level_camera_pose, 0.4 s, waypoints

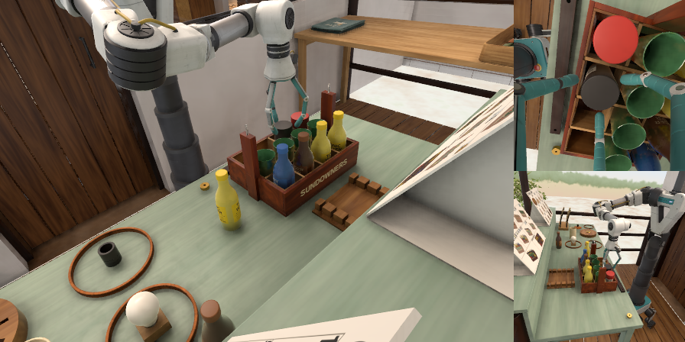R 36 443 812, 1 100 -1, 44 -1 -90, 69, tips 0 -40 199, 35 21 199, -35 21 200. Base. Camera 566, -6 60 80, 100 9 0
R509611453501600499544499410069t500500500i500500500m500500500 B500500500

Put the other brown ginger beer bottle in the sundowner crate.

R509594451501600499544499410069i501500500m501499500
